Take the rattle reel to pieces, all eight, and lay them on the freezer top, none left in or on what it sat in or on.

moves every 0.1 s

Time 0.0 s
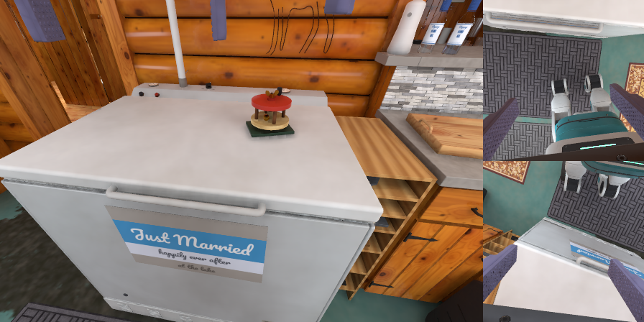C535 R533500297499600500400499491128e578469249 L476504300500600501600500509128e429473253 E495535

hold
R500497500 L500497500
R500491500e500491500 L500491500e500491500
R500483500e501482500 L500483500e499482500
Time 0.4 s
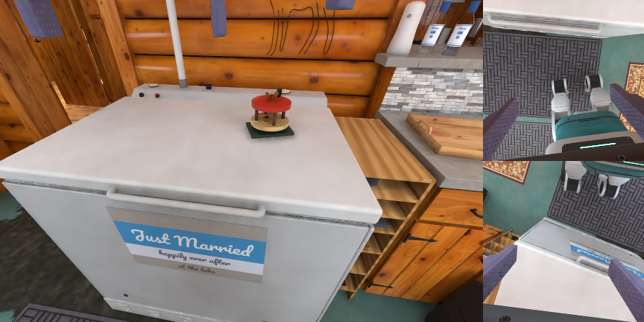C535 R533500297499600500400499491128e578470249 L476504300500600500600500508128e430474253 E495535

R500477500e500478500 L500477500e500478500
R500475500e497478500 L500475500e503478499
R500475500e496478498 L500475500e504478498
R500478500e499479499 L500478500e501479499
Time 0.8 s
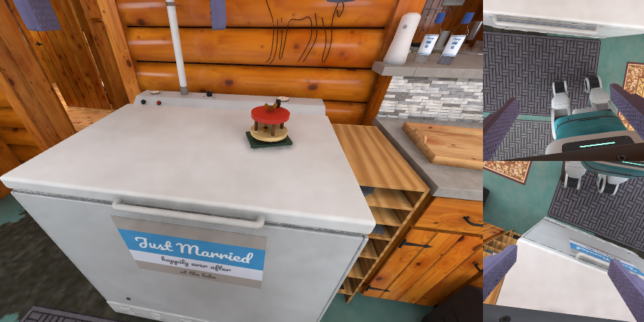C535 R533498297499600500400499491128e577469249 L476502300500600501600500509128e431473253 E495535

R500480499e500480500 L500480500e500480500
R500482500e502481502 L500482500e498481502
R500487500e505481501 L500487500e495481501
Re504489500 Le495489500
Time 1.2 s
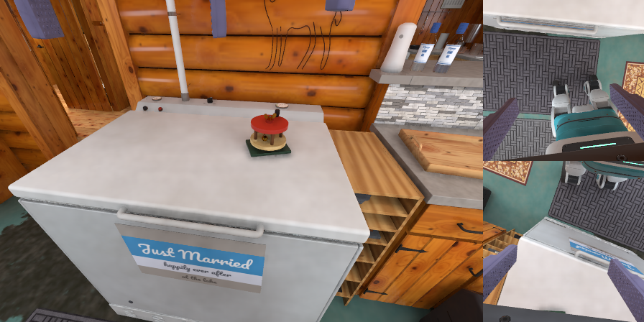C535 R533500297499600500400499491128e578469249 L476504300500600501600500509128e430473253 E495535

R500499500 L500499500
hold
hold
hold
E497501
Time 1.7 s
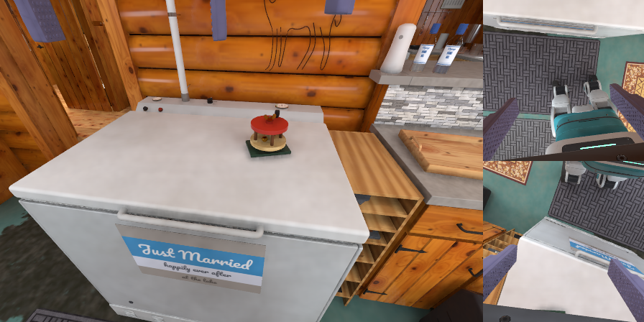C535 R533500297499600500400499491128e578469249 L476504300500600501600500509128e429473253 E495535

E479506
E449515
E416525
E391532
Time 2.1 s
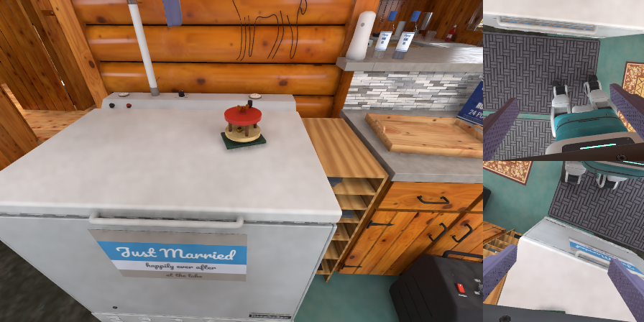C538 R520499302499600500403499474128e573467263 L464503295500600501597500526128e426471241 E485538

E383534
E394531
E422522
hold
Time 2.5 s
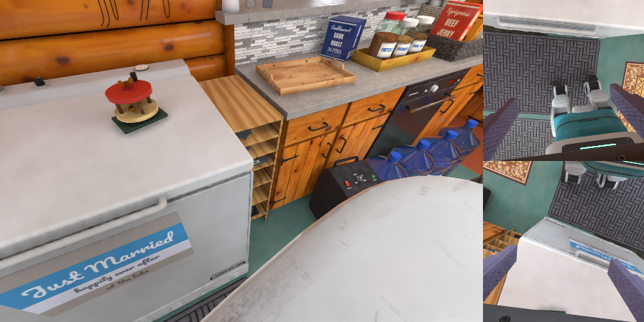C546 R485496305500600499425499434128e550464294 L437500274499600500575500566128e427469208 E459546

hold
hold
hold
hold
hold
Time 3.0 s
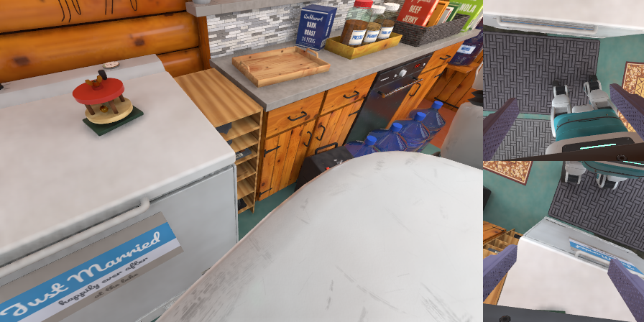C547 R480496304500600499430499429128e545464297 L434500270499600500570500571128e429468204 E455547

hold
B501500503
B503500511
B507500524
R498500500 B511500537
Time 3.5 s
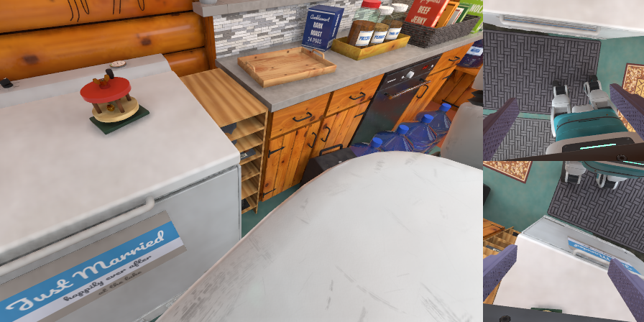C547 R480496304499600499430499429128e545464297 L434500270499600500570500571128e429468204 E455547

L498500500 B514501549
B517501559
L499500499 B519501567
R499500500 B520501572
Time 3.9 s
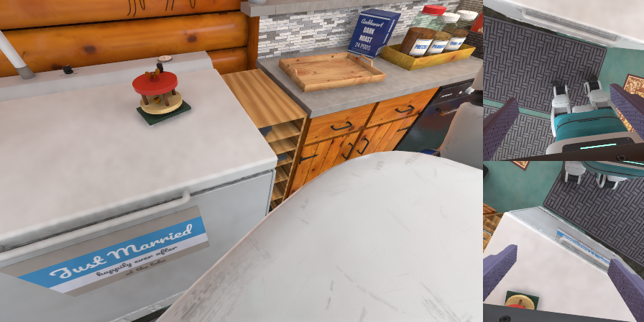C547 R479496304500600499430499429128e545464297 L434500270499600500570500571128e429468204 E455547

B521502574
L499500499 B521502574
B520501572
B519501567
